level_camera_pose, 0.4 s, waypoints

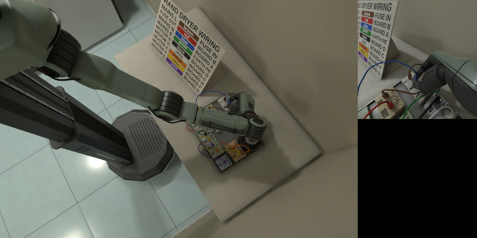R 159 1092 387, -47 85 25, 48 1 88, 0, tips 18 45 148, 23 68 150, 8 54 76, -13 52 67. Base. Camera 2045, -8 96 28, 100 8 0
R540773347453585525548501588000t500500500i500500500m500500500r500500500 B500500500

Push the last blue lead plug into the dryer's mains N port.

R540774347453585524548503587001t505533485i505467484m500499500r500499500
